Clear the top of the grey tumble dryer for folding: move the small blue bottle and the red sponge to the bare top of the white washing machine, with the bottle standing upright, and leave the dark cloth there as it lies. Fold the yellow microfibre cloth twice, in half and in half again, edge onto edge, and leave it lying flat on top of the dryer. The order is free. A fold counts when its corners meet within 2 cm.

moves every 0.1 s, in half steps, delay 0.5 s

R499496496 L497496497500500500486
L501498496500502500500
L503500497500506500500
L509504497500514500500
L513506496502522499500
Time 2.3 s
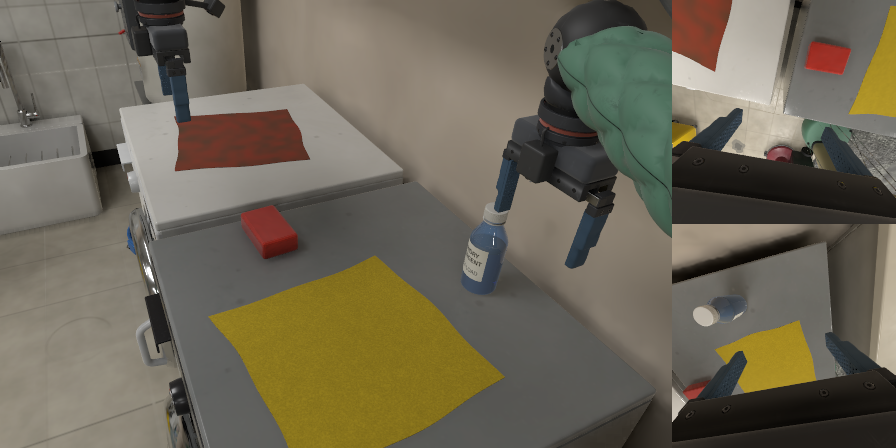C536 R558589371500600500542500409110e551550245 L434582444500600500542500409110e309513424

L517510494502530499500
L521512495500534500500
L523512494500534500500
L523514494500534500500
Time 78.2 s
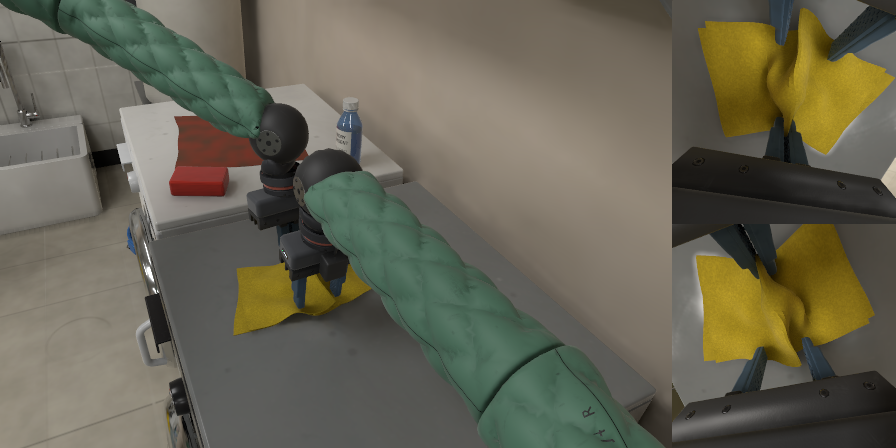C536 R492633391494599513589500545060e541574266 L481635413507599488413500451004e366524444

hold
hold
hold
R493506498500500500495
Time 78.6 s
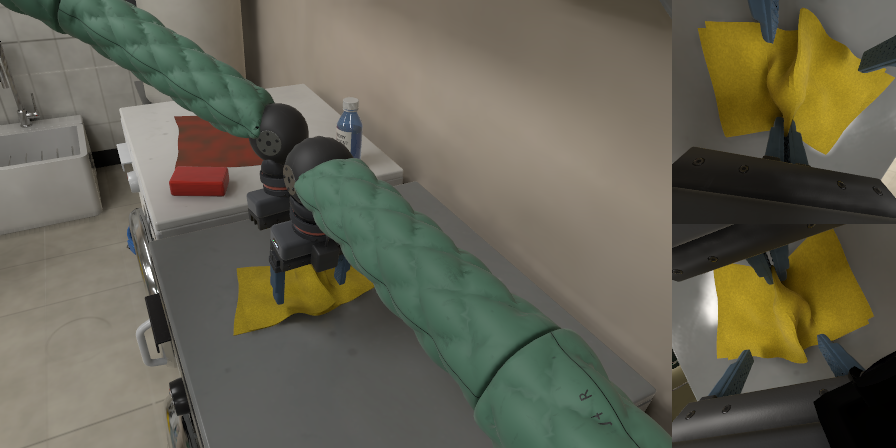C536 R489631391494599513589500545090e541574267 L481635413507599488413500451004e366524443

R489516498
R490524497
R497528497
R499524498
R499516498
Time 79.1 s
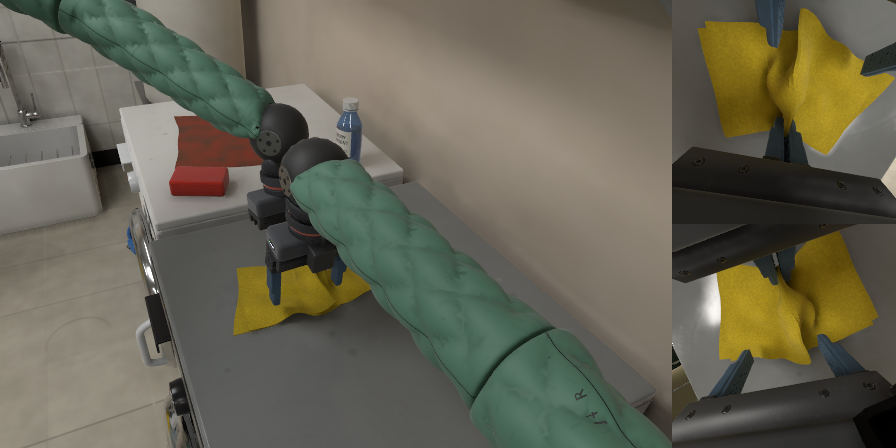C536 R488631391494599513590500545090e540574268 L481635413507599488413500451004e366524444

hold
R497502497500500500513
R494500494
R489500493500500500525
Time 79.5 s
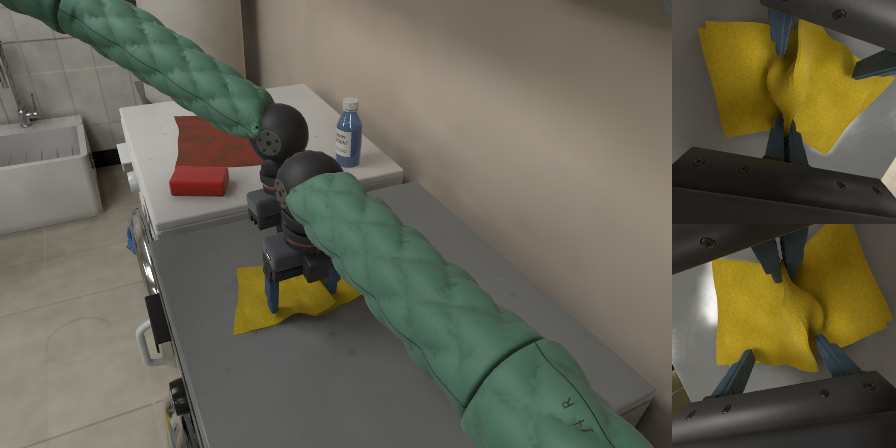C536 R487638391494599512589500545085e540578268 L481635413507599488413500451004e366524443

R487500492
R487500492
R491500492
R494498494e496498508
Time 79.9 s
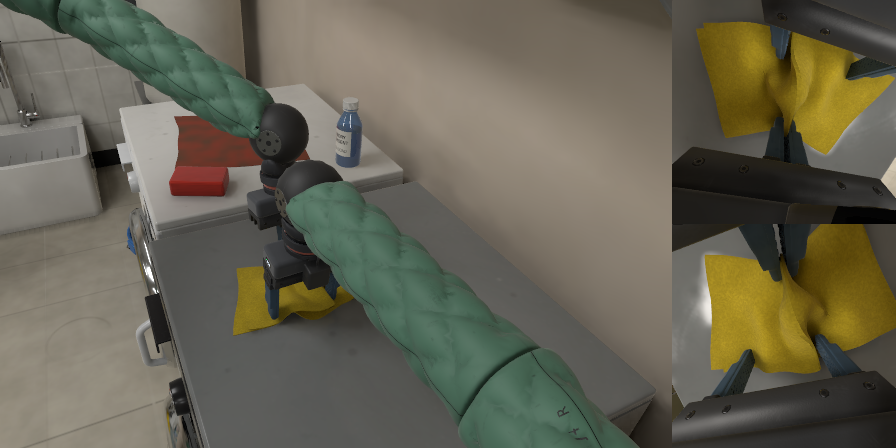C536 R486639391494599512589500545085e539579268 L481635413507599488413501451004e366524444

R496488495e497496505
R499476498500500500490e496496508
R507468502e496494508
R515468506e497488510
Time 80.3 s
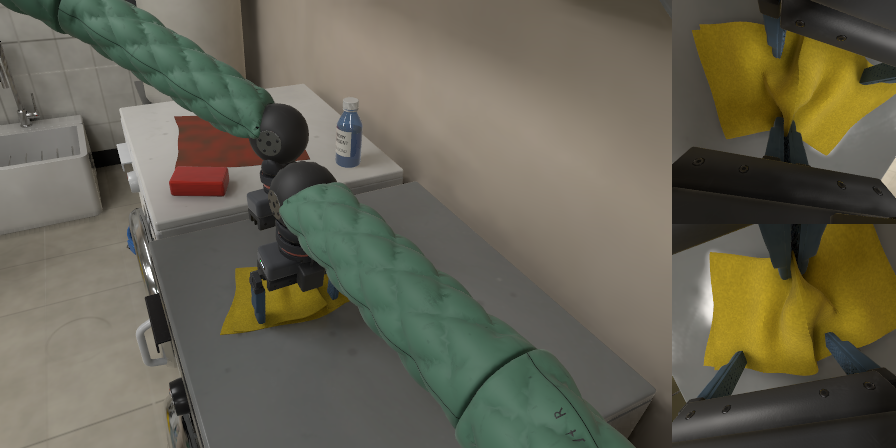C536 R484639390494599513589500545110e539579268 L481635413507599488413500451004e366524444

R512478504
hold
hold
hold
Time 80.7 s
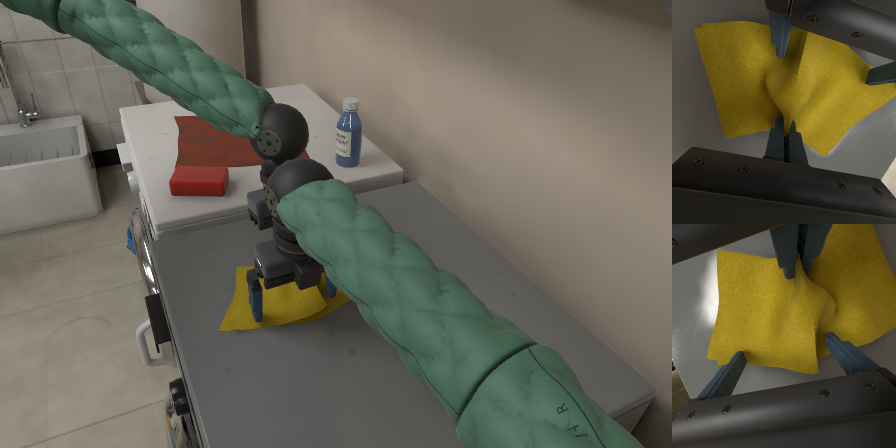C536 R484636390494599512589500545110e540576268 L481635413507599488413500451004e366524443

hold
hold
R506498498500500500480
R515498499500500500460
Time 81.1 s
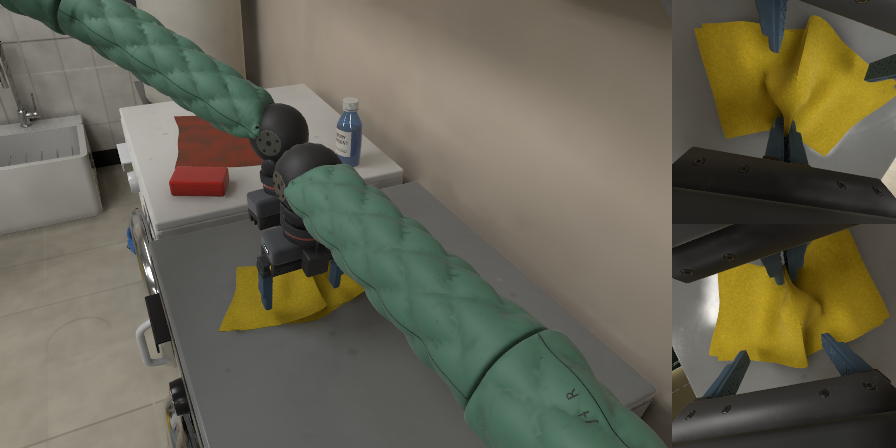C536 R486633391494599512589500545100e540574268 L481635413507599488413500451004e366525443

R518500502
R516504503500500500468
R509514501
R502524499
R499524496
R499516496
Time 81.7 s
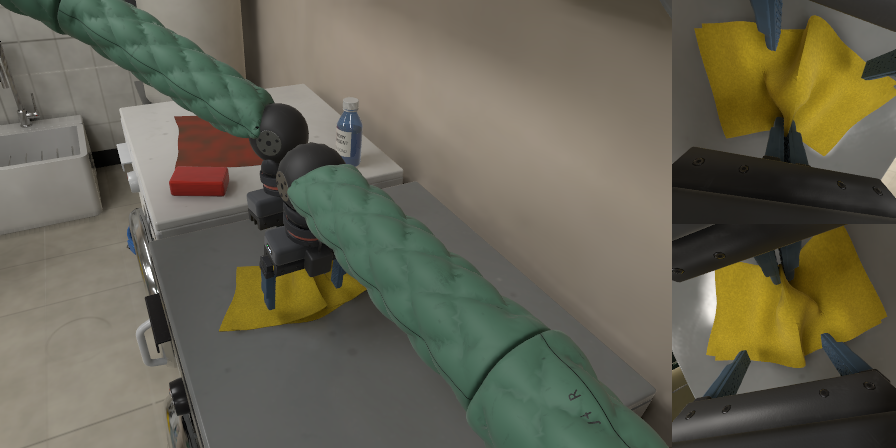C536 R488633391494599512589500545079e540575267 L481635413507599488413500451004e366525443

hold
R499500498502500499520
R499502496
hold
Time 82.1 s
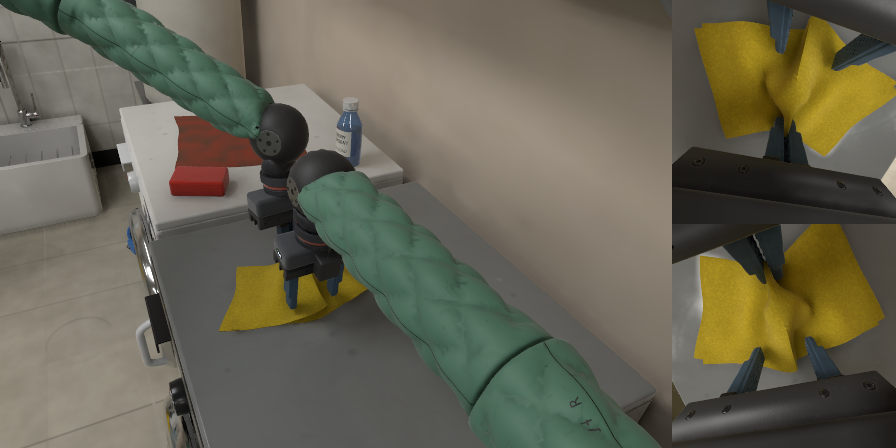C536 R490638392494599512589500545058e540578267 L481635413507599488413500451004e366525443

hold
R497500499500500500521
R497500497
hold
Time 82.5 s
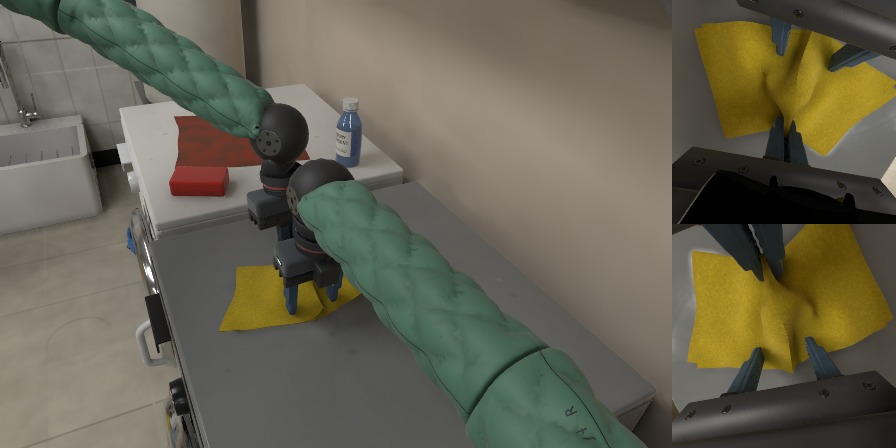C536 R490639392494599513589500545058e540578267 L481635413507599488413501451004e366525443

R497500497
hold
hold
R497498497
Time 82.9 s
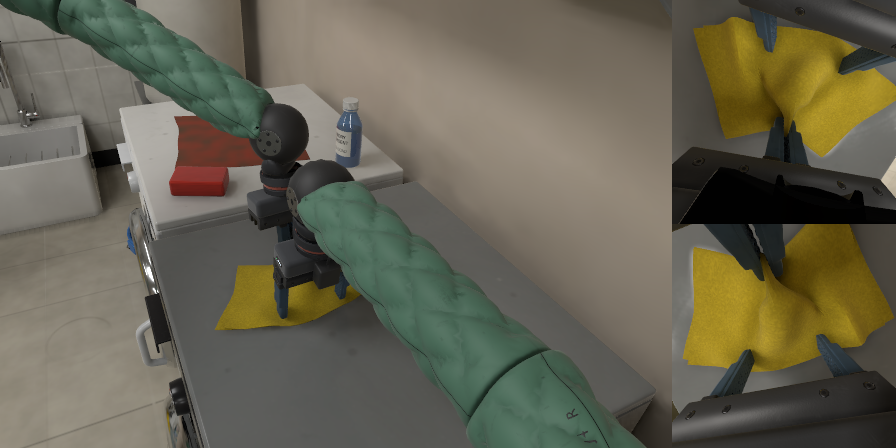C536 R490639392494599513589500545098e540578267 L481635413507599488413500451004e366525443

R497488497
R499476496500500500490
R503468495500500500490
R504468494500500500460
R506478494500500500467
hold
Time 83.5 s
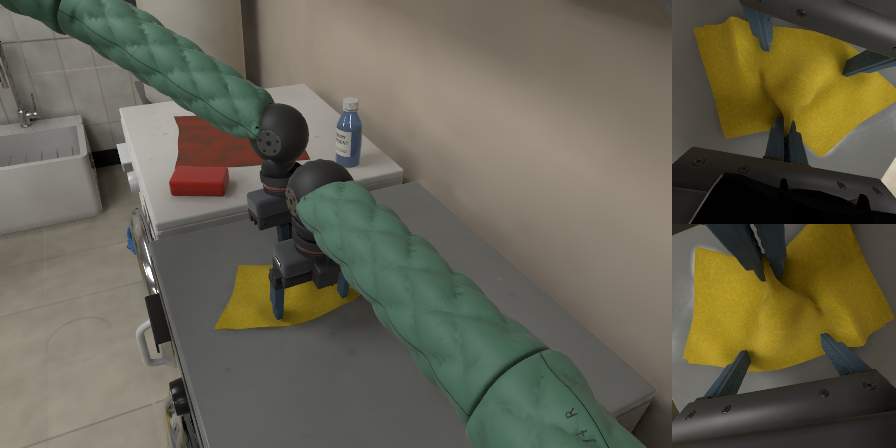C536 R490638392494599513590500545099e540578267 L481635413507599488413500451004e366525443

hold
R501498497500500500471
hold
hold
